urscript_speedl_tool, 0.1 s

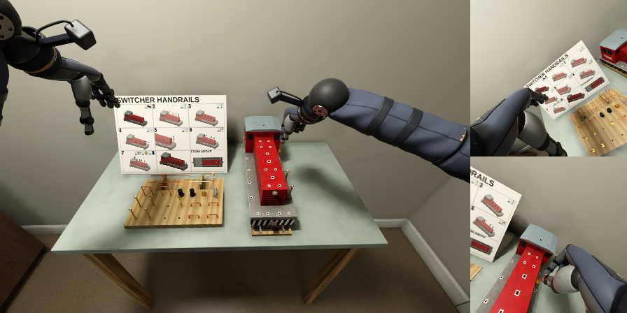R 147 353 494, -17 98 6, 8 -5 100, 0, tips 15 42 124, 16 55 125, 6 44 68, -10 41 61, -21 40 56. L -298 220 398, 0 100 0, 2 0 -100, 96, tips 15 12 123, 21 -106 124, 4 -106 125, -13 -107 122, -28 -104 102. Base. Camera 1373, 0 65 76, 100 0 0

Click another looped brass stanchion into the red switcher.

speedl(in_tool([-0.072, 0.019, 0.064, 0.00, 0.00, 0.00]), a=5) # right
rq_move(255) # right
set_thumb([0.000, 0.000, 0.000]) # right
set_index([0.000, 0.000, 0.000]) # right
set_middle([0.000, 0.000, 0.000]) # right
set_ring([0.000, 0.000, 0.000]) # right
set_little([0.000, 0.000, 0.000]) # right
speedl(in_tool([0.000, 0.000, 0.000, 0.00, 0.00, 0.00]), a=5) # left
rq_move(0) # left
set_thumb([0.000, 0.000, 0.000]) # left
set_index([0.000, 0.000, 0.000]) # left
set_middle([0.000, 0.000, 0.000]) # left
set_ring([0.000, 0.000, 0.000]) # left
set_little([0.000, 0.000, 0.000]) # left
set_base([0.000, 0.000, 0.00])
